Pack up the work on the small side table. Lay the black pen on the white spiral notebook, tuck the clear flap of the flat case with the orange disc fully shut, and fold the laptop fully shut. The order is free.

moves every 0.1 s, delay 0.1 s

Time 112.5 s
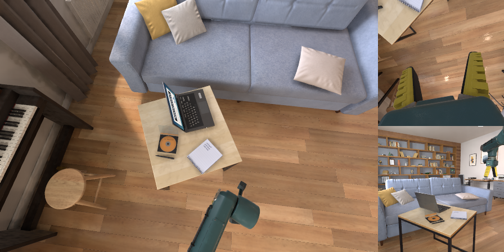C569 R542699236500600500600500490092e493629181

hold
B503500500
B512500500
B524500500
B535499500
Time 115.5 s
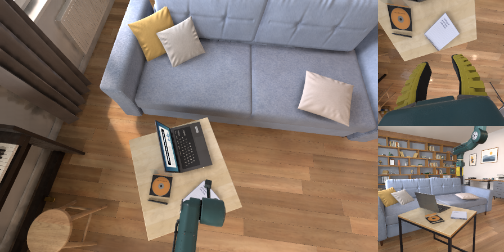C569 R509696236501600500591499541046e496625163

R447496501500474501500
R444495502500474502500
R443495499500475502500
R444496498500475502500
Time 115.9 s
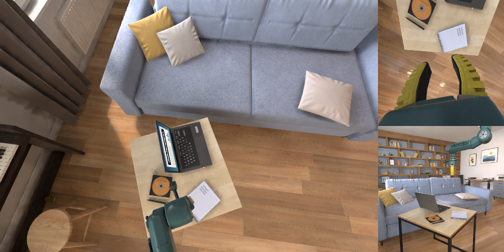C569 R488695236501600500572499570046e507625165

R445497497500474501500
R445497499500474501500
R446497500499475502500
R450496500499477501500
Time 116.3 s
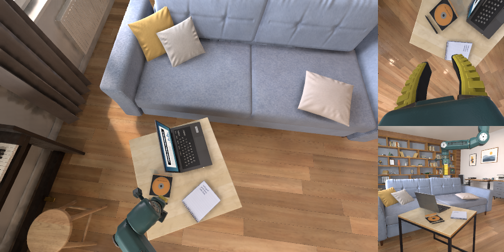C569 R461693235501600500535499594046e507627176

R462497500500482501500
R475498500500488501500
R489499500499494501500
hold
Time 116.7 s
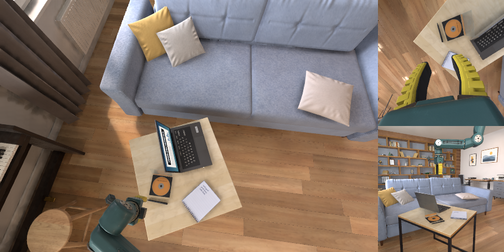C569 R450692234501600500517500599046e502628181

R500500500
hold
hold
R500502501
R500506501e500506500
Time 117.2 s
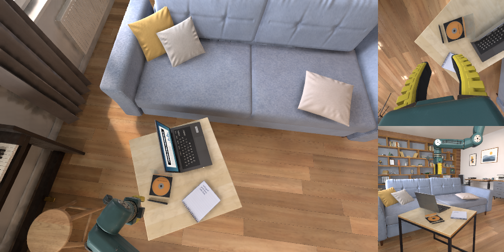C569 R449692234500600500516500599046e502628181

R500509500e500511500
R500512499e501514500
R500515500e500516500
R500519500e500520500
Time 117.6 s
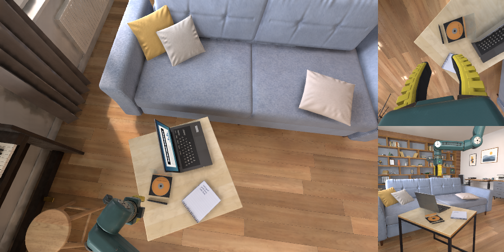C569 R449692234500600500516500599046e502628181

R500522500e500522500
R500525500e500522500
R500527500e500522500
R500525500e500522500
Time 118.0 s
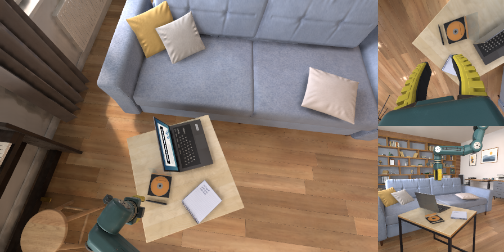C569 R449693234500600500516500599046e502629181

R500523500e500522500
R500521500e500522500
R500521500e500522500
R500521500e500522500
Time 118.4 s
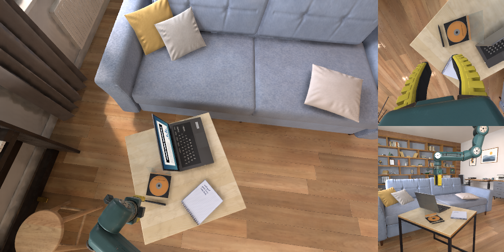C569 R449694234500600500516500599046e502629181

R501523500e500522500
R500522500e500522500
R500521500e500522500
R500521500e500522500
